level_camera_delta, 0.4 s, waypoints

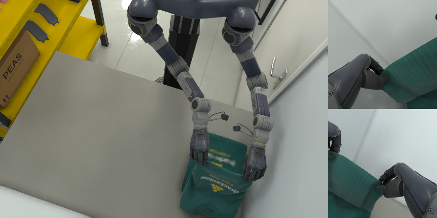R 243 1148 267, 10 79 -60, -17 -58 -79, 0, tips 22 42 124, 22 59 127, 4 55 126, -12 50 121, -28 51 109. L 421 1146 200, -11 81 -58, 24 59 77, 0, tips 19 -43 123, 17 -60 127, 4 -56 125, -12 -49 122, -28 -51 110. Base. Camera 1409, 6 91 40, 100 -6 0

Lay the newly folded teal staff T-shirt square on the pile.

R538606604495500502499t495515494i499486495m500495497r500500500l500500500 L538608605495500502499t502469483i502526489m501510495r500499500l500500500 B500500500
